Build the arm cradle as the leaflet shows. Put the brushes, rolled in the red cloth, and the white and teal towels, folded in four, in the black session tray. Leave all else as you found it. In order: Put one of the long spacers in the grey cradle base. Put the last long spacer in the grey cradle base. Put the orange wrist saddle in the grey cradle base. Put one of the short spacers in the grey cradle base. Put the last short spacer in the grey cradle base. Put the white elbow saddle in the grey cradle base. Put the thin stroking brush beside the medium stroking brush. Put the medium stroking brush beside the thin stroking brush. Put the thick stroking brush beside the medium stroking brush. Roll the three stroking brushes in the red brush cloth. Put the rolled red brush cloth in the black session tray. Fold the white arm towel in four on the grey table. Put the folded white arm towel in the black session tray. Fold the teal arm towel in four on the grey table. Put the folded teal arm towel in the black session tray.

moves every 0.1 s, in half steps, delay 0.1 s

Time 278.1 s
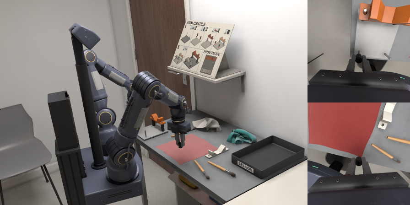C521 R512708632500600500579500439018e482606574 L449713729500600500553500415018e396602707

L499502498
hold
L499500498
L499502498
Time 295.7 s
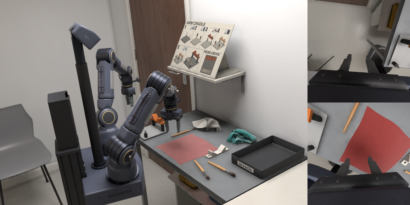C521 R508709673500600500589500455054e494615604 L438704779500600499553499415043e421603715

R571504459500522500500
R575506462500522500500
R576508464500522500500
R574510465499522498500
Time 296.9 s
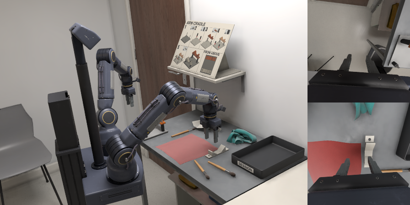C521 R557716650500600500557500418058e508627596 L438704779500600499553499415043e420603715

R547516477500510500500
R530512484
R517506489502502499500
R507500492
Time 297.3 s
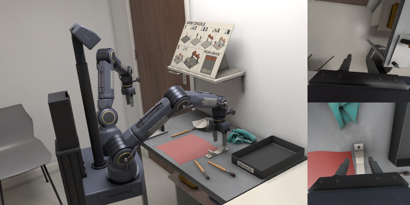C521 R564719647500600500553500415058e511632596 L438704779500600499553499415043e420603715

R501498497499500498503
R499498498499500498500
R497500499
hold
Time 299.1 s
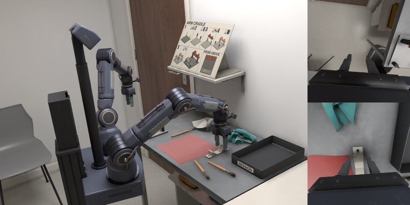C521 R565726647501600500553500415048e513635598 L438704779500600499553499415043e420603715

R501518502
R502512499
R502508499
R499504498500500500503
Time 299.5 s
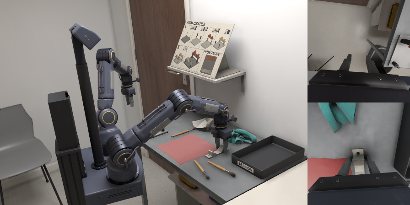C521 R566729648501600500553500415048e514637598 L438704779500600499553499415043e420603715

R499500498
R499498498500500500460
R499498498500500500460
R499498498500500500460
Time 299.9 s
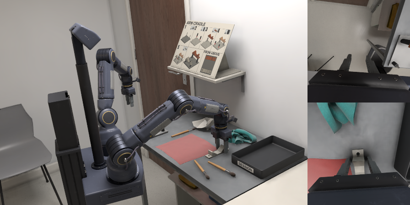C521 R566729648500600500553500415051e514637599 L438704779500600499553499415043e420603715

R499498498500500500460
R499500498500500500460
R499500498500500500467
hold
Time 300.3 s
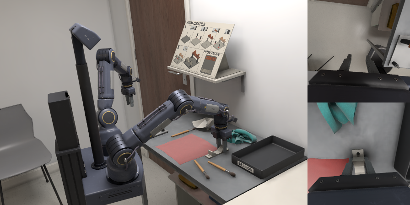C521 R566729648500600500553500415031e514637599 L438704779500600499553499415043e420603715

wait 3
R498492496
R498484496
R496470497
R491458500502498499500
R479454507500492500500
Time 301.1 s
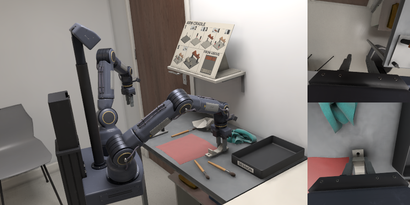C521 R565725648501600500553500415031e513634598 L438704779500600499553499415043e420603715

R464458513500484500500
R447470520500476500500
R433478523500472500500
R426480526500470500500
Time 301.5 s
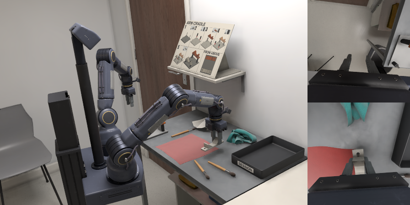C521 R556717651501600500565500424031e507627597 L438704779500600499553499415043e420603715

R429482525499470503500
R428484527499468503500
R427484528500468500500
R428482527500470500500
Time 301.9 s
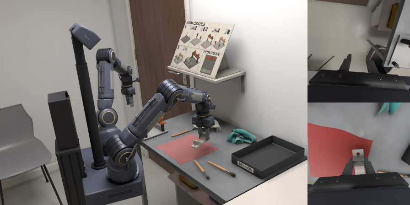C521 R540714658500600500581500442031e502621597 L438704779500600499553499415043e420603715

R432482525500470500500
R434484524500470500500
R428486527501468502500
R428488530501468502500e491494509
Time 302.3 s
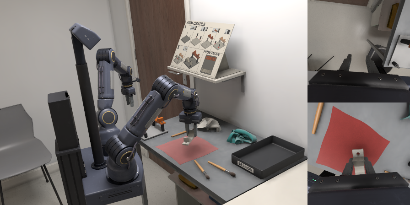C521 R525710664501600500593499462031e498618598 L438704779500600499553499415043e420603715

R428490534500468500500e492496515
R432494534500470500500
R430496535500470500500
R429496536500468500500
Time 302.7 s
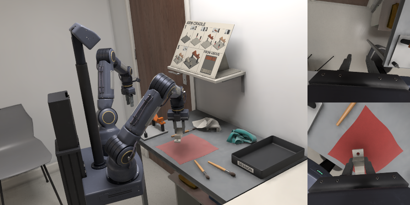C521 R510709672501600500599499485031e496617603 L438704779500600499553499415043e421603715

R428494534500468500500
R429496533500470500500
R429498536501470502500
R430500538501468502500
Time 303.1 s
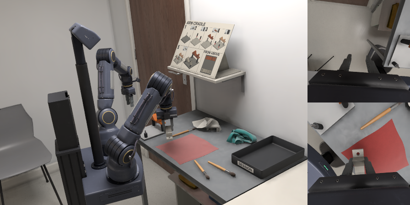C521 R494708680501600500600499510031e493617610 L438704779500600499553499415043e421603715

R432498539500470500500
R435498540500472500500
R434500542500472500500
R441502546500478500500
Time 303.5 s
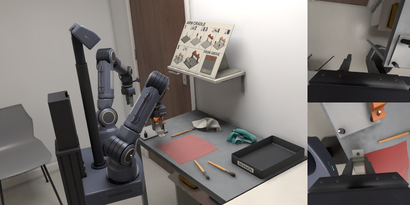C521 R479708689500600500595500532031e489619620 L438704779500600499553499415043e420603715

R444502553502484499500
R447502558502486499500
R449500562500488500500
R453498564501490502500
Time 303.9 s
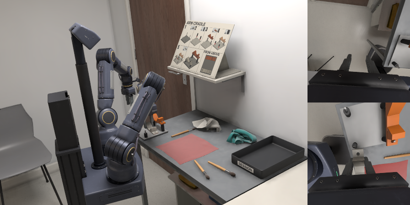C521 R467709702500600500590500544031e484624632 L438704779500600499553499415043e420603715

R453500564503490501500e472536558
R452502562502490499500
R455506556502492499500
R465508544
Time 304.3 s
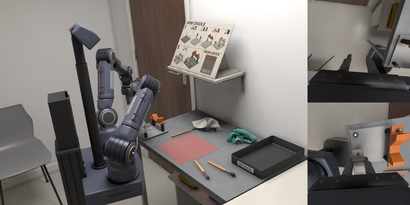C521 R457710716500600500586500551031e476631645 L438704779500600499553499415043e420603715

R473510535500498500500
R484508525
R491506514
R496502505
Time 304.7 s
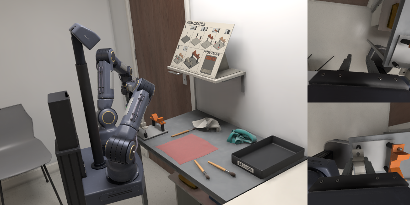C521 R452712723500600500585500552031e472635650 L438704779500600499553499415043e420603715

hold
R499498498
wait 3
R498500496
R498502496
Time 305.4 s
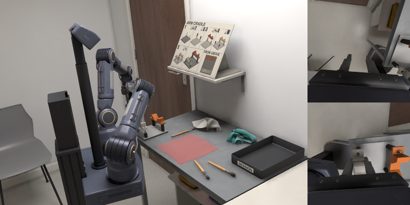C521 R452712724500600500585500552031e472636650 L438704779500600499553499415043e420603715

R501504497
R501506497
R499508498
R498508496
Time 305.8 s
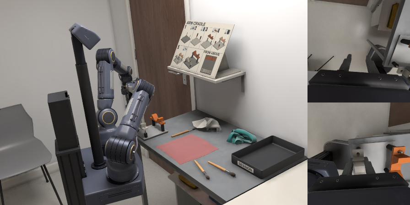C521 R452714724500600500585500552031e472637651 L438704779500600499553499415043e420603715

R498506496
hold
R499500498
hold
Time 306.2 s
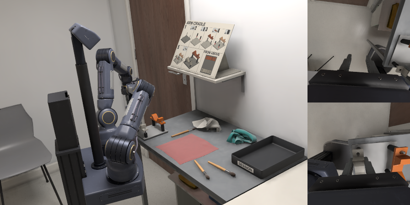C521 R452715724500600500585500552031e472637651 L438704779500600499553499415043e420603715

hold
hold
R498498496
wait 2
R501500497
R500502496
R500504496
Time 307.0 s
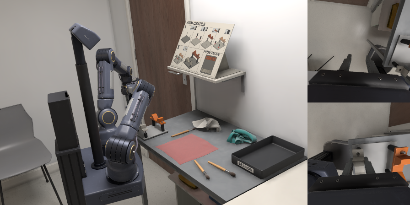C521 R452715724500600500585500552031e472637651 L438704779500600499553499415043e420603715

hold
R499504498
R499504498
R498504496
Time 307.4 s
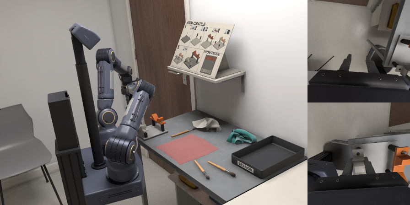C521 R452717724500600500585500552031e472637651 L438704779500600499553499415043e420603715

R500502496
R501502497
R499502498
R499502498
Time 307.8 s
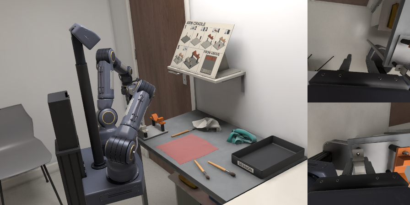C521 R452717724500600500585500552031e473638651 L438704779500600499553499415043e420603715

R499502498
hold
hold
hold
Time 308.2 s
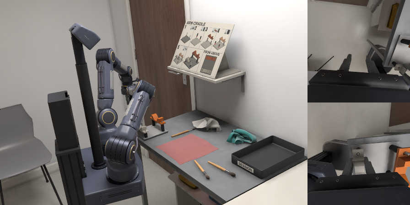C521 R452718724500600500585500552031e473638651 L438704779500600499553499415043e420603715

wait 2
R498500496
R498502496
R499504498
R499506498
R499506498
